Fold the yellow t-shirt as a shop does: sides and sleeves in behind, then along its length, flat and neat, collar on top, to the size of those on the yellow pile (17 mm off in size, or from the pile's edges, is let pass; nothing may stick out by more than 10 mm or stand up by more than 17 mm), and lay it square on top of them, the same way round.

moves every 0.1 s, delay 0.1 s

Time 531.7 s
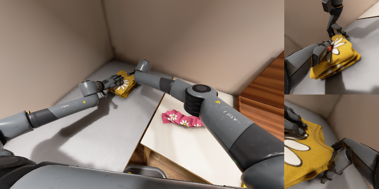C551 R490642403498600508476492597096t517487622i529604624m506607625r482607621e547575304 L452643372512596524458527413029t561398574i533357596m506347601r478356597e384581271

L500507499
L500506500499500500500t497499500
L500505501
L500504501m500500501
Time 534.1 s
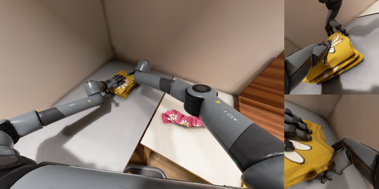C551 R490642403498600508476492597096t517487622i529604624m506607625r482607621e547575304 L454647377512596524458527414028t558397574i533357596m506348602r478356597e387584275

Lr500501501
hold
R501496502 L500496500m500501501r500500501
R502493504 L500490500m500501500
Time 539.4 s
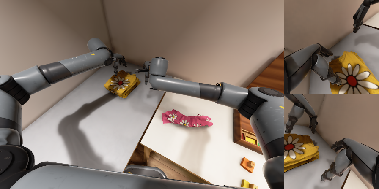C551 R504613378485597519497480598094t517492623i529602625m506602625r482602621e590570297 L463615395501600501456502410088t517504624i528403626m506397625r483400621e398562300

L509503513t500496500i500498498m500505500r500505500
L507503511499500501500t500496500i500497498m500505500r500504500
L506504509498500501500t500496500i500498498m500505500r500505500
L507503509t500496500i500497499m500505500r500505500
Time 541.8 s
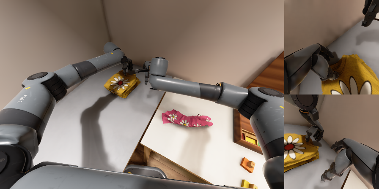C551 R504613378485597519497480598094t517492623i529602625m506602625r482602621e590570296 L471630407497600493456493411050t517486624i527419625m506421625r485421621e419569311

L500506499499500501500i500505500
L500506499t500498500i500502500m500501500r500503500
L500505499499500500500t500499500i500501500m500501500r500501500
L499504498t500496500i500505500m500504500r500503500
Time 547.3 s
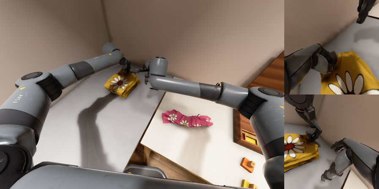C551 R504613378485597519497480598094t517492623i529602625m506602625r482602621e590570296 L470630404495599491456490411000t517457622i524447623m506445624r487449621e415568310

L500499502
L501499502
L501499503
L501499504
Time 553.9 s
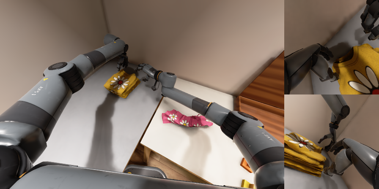C551 R496625392453576544446435554059t517510624i527585625m506585625r484583621e585592288 L460628415477596484457475413058t516491624i527416624m506416625r484415621e435563317

R496508507504493503500t500501500i500499500m500499500 L500505500499500502500
R496507507503495503500t500505500i500498500m500499500 L501505500499500502500
R494505507502496502500t500499500i500500499r500499500 L500504500499500501500
R493505506502497501500t500503500i500497500m500498500 L500503499498501501500i500501500
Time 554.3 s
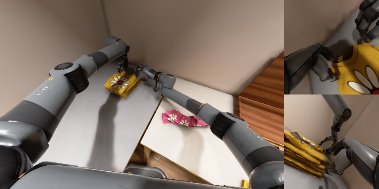C551 R494628394445571543444430544053t517513624i527582625m506582625r484581621e577595289 L460630415475595482458472414058t516491624i527416624m506416625r484415621e439564317

R492504506501498501500t499500500i500498500 L499503499498500501500
R492504506t500503500 L501504499t500499500r500501500
R492503506500499500500t499500500 L500503499499500501500m500501500
R491502506 L500503499498500501500
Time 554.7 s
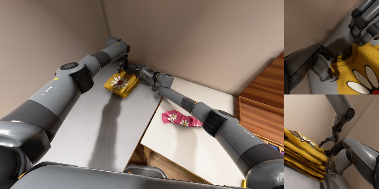C551 R490630397443570543444428542050t517514624i527580625m506581625r484581621e570595291 L460632414474594480458470414058t516491624i527416624m506416625r484416621e443564318

R494501503t500499500
hold
hold
R500499500
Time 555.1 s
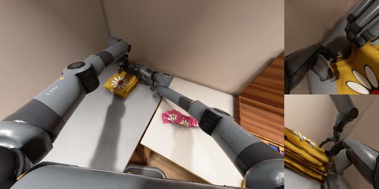C551 R488630398442570542444429541050t517514624i527580625m506581625r484581621e566594293 L460632414473594478458468415057t516490624i527416624m506417625r484416621e448564318

hold
hold
R497500502m500499500r500499500 L500501498t500497500i500502500m500501500r500501500
R495500503 L499502498t501493500i500504500m500502500r500503500
R493500503 L498503498t500499500i500501500m500501500
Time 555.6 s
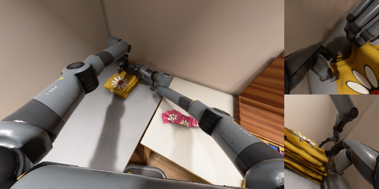C551 R488630399443570542444429542050t517514624i527580625m506580625r484581621e565594293 L460632414473594478458468415056t516490624i527417624m506417625r484416621e446564318

R493500503t500501500i500499500 L499502498t500496500i500503500m500502500r501507500
R493500503 L500502497t499500500m500502500r500502500
R494500503 L499501497t500497500m500501500r500504500
R493500503 L498501497t501493499i500504500m500502499r500503500
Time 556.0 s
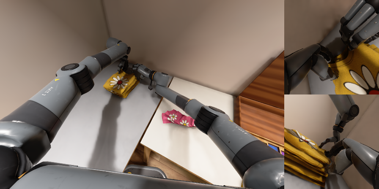C551 R485630400443570542444429542050t517514624i527579625m506580625r484580621e562593294 L460633413473594479458468415049t517485624i527420624m506419625r485422621e442565318

R493500503 L498500497t500497500m500505500r500503500
R494500503 L498501496t500498500i500502500m500502500r500504500
R494500503r500499500 L498501496i500501500r500502500
R493500504 L498501497t500501500m500501500r500502500
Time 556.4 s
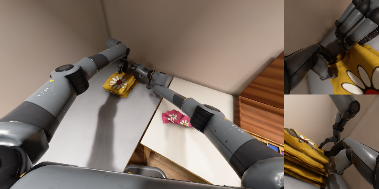C551 R483630401443570542444429542049t516514624i526579625m506580625r484580621e558592295 L459634412473594479458469415042t517482623i526424624m506423624r485425621e438566317

R493500503 L499500497t500497500i500502500r500503500
R493501503 L498500496t500499500m500502500r500502500
R494500503 L498500496t500496500i500504500m500505500r500502500
L498500497t500497500i500504500
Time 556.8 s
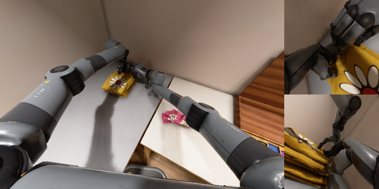C551 R480630403443570542444429542049t516514624i526579625m506580625r485579621e552590296 L458634410473594479458469415040t517480623i526425624m506423624r485428621e434566316

Rt501501499 L499500499m500505500
Lt500497500m500501500r500503500
R500500500 Lt500493499i500503500m500501500r500504500
Lt501489498i500505499m500502499r500504500
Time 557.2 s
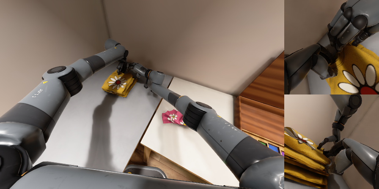C551 R479630403443570542444429541048t517515623i526579625m506580625r485579621e551590297 L458634410473594478458468415032t517478623i526429624m506429624r485429621e432566316

Rt500499501 Li500505499m500503499r500503500
R500500500 Lt500496500r500503500
Lt500501500m500501500
Lt499503501i500499501r500502500
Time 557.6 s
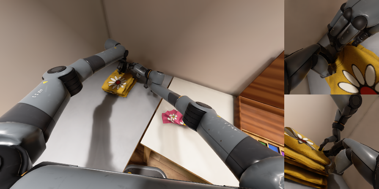C551 R479630403443570542444429542049t517514624i526579625m506580625r485579621e550590297 L458634410473594478458468415019t518468622i525434623m506431624r486434621e433566316

Lr500502500
L501499501t500502501m500500501r500501500
R502498499t500501500 L502498503t500504501i500498500m500499501r500497500
R504497498 L502497504t500507500i500495500m500497500r499492500
R505497497 L502496505t500509500i501494500m500496500r499490500
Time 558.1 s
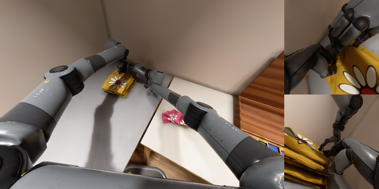C551 R480630403443570542444429542049t517514624i526579625m506580625r485579621e551590296 L459634410473594478458468415025t517472623i525432624m506431625r486434621e434566316

R505497496 L503495504t500506500i500496500m500497500r499494500
R506497495 L502495504t500505500i500496500m500496500r500495500
R508498495 L501495503t500504500i500496500m500496500r500496500
R509498494500501501500 L501495502t500504500
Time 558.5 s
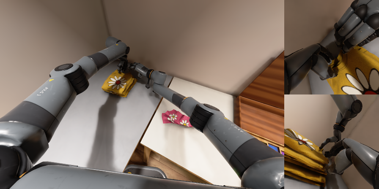C551 R482629401443570543443429542048t517515624i526579625m506580625r485579621e557592296 L459632412473594478458468415038t517480623i526426624m506426624r485426621e439565317

R511497493t500499500 L500494501t500504500i500497500m500496500r500497500
R513497492500501500500 L499492500502500499500i500498500r500498500
R513497492r500501500 L497490500504500497500t500503500i500497500m500497500r500497500
R512498492500501500500 L494490500506500495500
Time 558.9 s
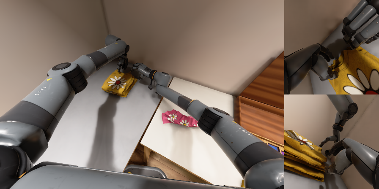C551 R487628399443570543445428543049t517514624i526579625m506580625r485579621e566594293 L459629413474594480458470414046t517484623i526422624m506422624r485422621e437564317

R510498493 L492490499507500494500t500503500i500497500m500497500r500497500
R510498494500501500500 L491490499507499494500
R509498495i500501500 L491491499507499494500t500504500i500497500m500497500r500497500
R507499496 L492494499506500495500i500497500r500497500
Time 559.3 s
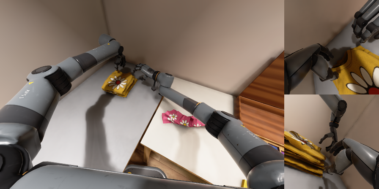C551 R492627396444570544445428543049t517514624i526579625m506580625r484580621e573596290 L457625413482598490457483411052t517487623i527419624m506419624r484419621e424565314

R504500497 L492496500504500496500t500504500i500496500m500496500r500496500
R502500499 L492498500503500496500m500497500
R502500500 L491499499502500497500t500504500i500496500m500496500r500496500
L490500498501500497500
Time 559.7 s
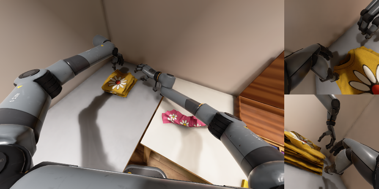C551 R493627395444570544445428543050t517514624i527580625m506580625r484580621e575596289 L453623413488599496456491411059t517491623i527415625m506415624r484415621e416566311

R501500499 L490499498502500497500t500504500i500496500m500497500r500496500
R501500499 L489500498502499497500t500503500i500497500m500497500r500497500
R501500499 L489499497501499497500t500504500i500497500m500496500r500497500
L489500497501500498500t500504500i500496500m500496500r500496500
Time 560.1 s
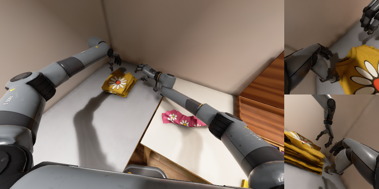C551 R494627395444570544445428543050t517514624i527580625m506580625r484580621e576596289 L449623412492600499456496410067t517495623i527411625m506411624r484411621e411566308

R501500499 L488500496501500498500m500497500
L487500496501500498500t500505500i500496500m500496500r500496500
L486500496501500498500i500497500r500497500
L486499496500500497500t500505500i500495500m500495500r500495500e489496492
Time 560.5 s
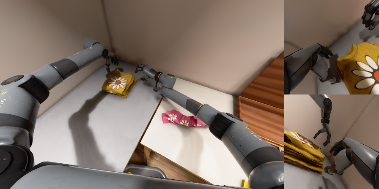C551 R494627395444570544445428543050t517514624i527580625m506580625r484580621e576596289 L443623411495600500456498410077t516500623i528407625m506407624r483407621e407567305

L486500495500500497500i500497500
R501500500 L485500495t500505500i501494500m500494500r499494500
L484500494500500498500i500497500m500496500r500497500
L485499494t501506499i500497500m500494500r499494500
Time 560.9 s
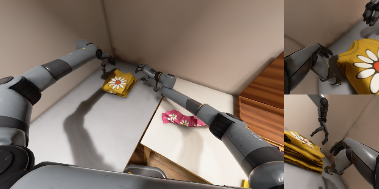C551 R494627395444570544445428543050t517514624i527580625m506580625r484580621e576596289 L437623409499600501456500410088t516506623i528401625m506401624r483401621e402566302

L486500495499500499500i500497499
Li500497500
Lt500501500
Li500499500
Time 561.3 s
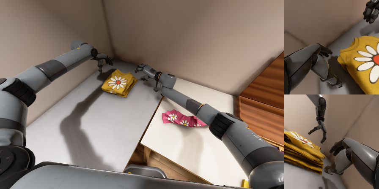C551 R494627395444570544445428543050t517514624i527580625m506580625r484580621e576596289 L433623407500600500456500410096t517510622i529396624m506397624r482396621e399565300

hold
L498500499500498499500t500501500i500499500m500498500r500499500
L495502497499494498500
L494505496499492497500t500502500i500497499m500498500r500498500
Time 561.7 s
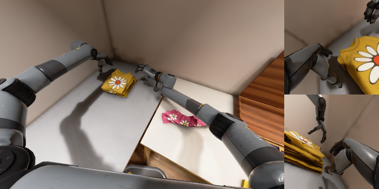C551 R494627395444570544445428543050t517514624i527580625m506580625r484580621e576596289 L433623407501600500458500409096t517511623i529397625m506395625r482396621e399565300

L494507496499491497500
L494507496499491497500i500498499m500499500r500498500
L494507496499493497500m500499500r500499500
L495508496499494498500t500501500m500499500
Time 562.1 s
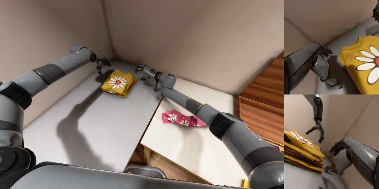C551 R494627395444570544445428543050t517514624i527580625m506580625r484580621e576596289 L430626405506600499470500405096t517512622i529395624m506394625r482393621e397566297

L496508497499494499500
L497510498499495499500
L498512498500497499500
L499513498500497500500
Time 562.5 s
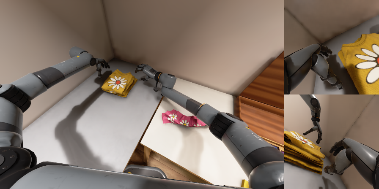C551 R494627395444570544445428543050t517514624i527580625m506580625r484580621e576596289 L428630404508600498478500402096t517513622i529394623m506393625r482393621e396568296

L498515498500497500500
L498516498500498500500
L498517498500498500500
L499516498500498500500
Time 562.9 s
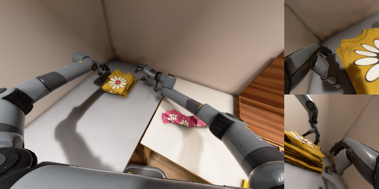C551 R494627395444570544445428543050t517514624i527580625m506580625r484580621e576596289 L428636403508600498481500402096t517513622i529394623m506393625r482393621e396571295

L499516498
L499513499500499500500
L499509500
L500506500
